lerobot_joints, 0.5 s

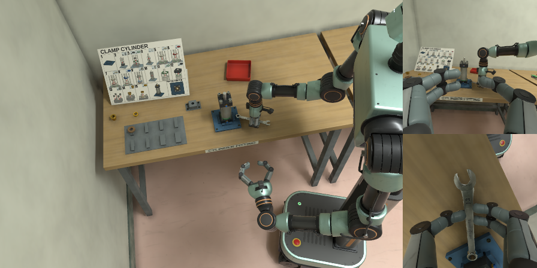R joints 9 0 73 1 -86 -81, 443 -239 873, -7 1 -100, 16 99 0, 10, tips 0 -15 129, 12 12 130, -12 12 130. L joints -11 11 83 114 -73 -20, 422 95 1080, 37 -92 11, -93 -37 0, 29, tips 0 24 129, 12 -23 131, -12 -23 131. Torso joints 943. Base. Camera 371 761 2317, 19 -52 -84, -97 -21 -9
{"right_j1.pos": 9.0, "right_j2.pos": 0.5, "right_j3.pos": 73.1, "right_j4.pos": 1.0, "right_j5.pos": -86.1, "right_j6.pos": -80.8, "right_grip.pos": 8, "right_thumb_x.pos": 0.0, "right_thumb_y.pos": -14.7, "right_thumb_z.pos": 129.0, "right_index_x.pos": 11.5, "right_index_y.pos": 12.1, "right_index_z.pos": 130.3, "right_middle_x.pos": -11.5, "right_middle_y.pos": 11.9, "right_middle_z.pos": 130.4, "left_j1.pos": -10.6, "left_j2.pos": 10.9, "left_j3.pos": 83.3, "left_j4.pos": 113.5, "left_j5.pos": -72.6, "left_j6.pos": -20.1, "left_grip.pos": 23, "left_thumb_x.pos": 0.0, "left_thumb_y.pos": 23.5, "left_thumb_z.pos": 129.2, "left_index_x.pos": 11.5, "left_index_y.pos": -23.0, "left_index_z.pos": 130.6, "left_middle_x.pos": -11.5, "left_middle_y.pos": -22.7, "left_middle_z.pos": 130.5, "t1.pos": 942.9, "forward.pos": 0.0, "left.pos": 0.0, "turn_left.pos": 0.0}

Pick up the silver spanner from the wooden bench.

{"right_j1.pos": 8.9, "right_j2.pos": 0.7, "right_j3.pos": 74.7, "right_j4.pos": 1.2, "right_j5.pos": -87.8, "right_j6.pos": -79.9, "right_grip.pos": 0, "right_thumb_x.pos": 0.0, "right_thumb_y.pos": -9.7, "right_thumb_z.pos": 126.2, "right_index_x.pos": 11.5, "right_index_y.pos": 7.1, "right_index_z.pos": 128.1, "right_middle_x.pos": -11.5, "right_middle_y.pos": 7.6, "right_middle_z.pos": 127.8, "left_j1.pos": -10.6, "left_j2.pos": 10.9, "left_j3.pos": 83.4, "left_j4.pos": 113.5, "left_j5.pos": -72.6, "left_j6.pos": -20.1, "left_grip.pos": 23, "left_thumb_x.pos": 0.0, "left_thumb_y.pos": 23.6, "left_thumb_z.pos": 129.2, "left_index_x.pos": 11.5, "left_index_y.pos": -22.4, "left_index_z.pos": 130.8, "left_middle_x.pos": -11.5, "left_middle_y.pos": -22.6, "left_middle_z.pos": 130.1, "t1.pos": 942.9, "forward.pos": 0.1, "left.pos": 0.0, "turn_left.pos": 0.0}
